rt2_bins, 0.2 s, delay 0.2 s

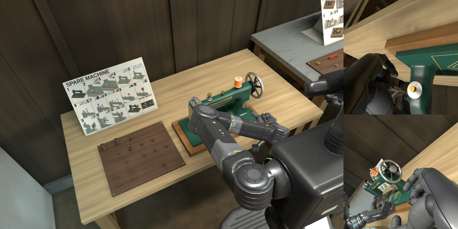R 306 -384 195, -6 100 0, 100 6 0, 32, tips 15 15 109, 16 79 109, 7 43 74, -10 41 66, -22 40 59. L 417 -90 129, 100 5 0, -2 57 82, 30, tips 16 -16 107, 16 -78 107, 6 -44 74, -10 -41 66, -21 -39 59. Base. Camera -195 483 1036, 64 -19 -75, -37 -93 -8

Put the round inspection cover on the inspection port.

0 128 128 128 128 128 128 171 128 128 128 128 128 128 128 128 128 128 128 128 128 128 128 119 138 133 128 128 128 176 128 128 128 128 128 128 128 128 128 128 128 128 128 128 128 128 128 128
